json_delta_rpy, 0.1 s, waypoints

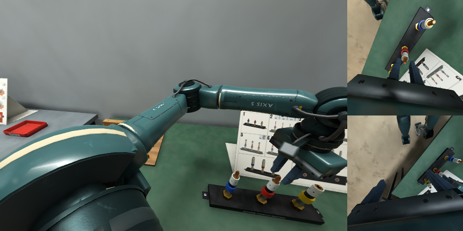R 300 -185 341, 0 0 -100, 0 100 0, 110. L 437 25 180, 1 1 -100, 50 87 1, 23. Base. Head 50 32. Camera 87 68 489, 55 65 -53, 77 -64 0

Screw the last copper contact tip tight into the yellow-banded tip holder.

{"right": {"position": {"x": -0.2, "y": 0.2, "z": 0.1}}, "left": {"position": {"x": -11.4, "y": 25.3, "z": 29.0}, "rotation": {"roll": 0.0, "pitch": 0.0, "yaw": 9.0}}, "base": {"forward": 0.5, "left": -0.1, "turn_left": 0.0}, "head": {"pan": -0.9, "tilt": 0.0}}
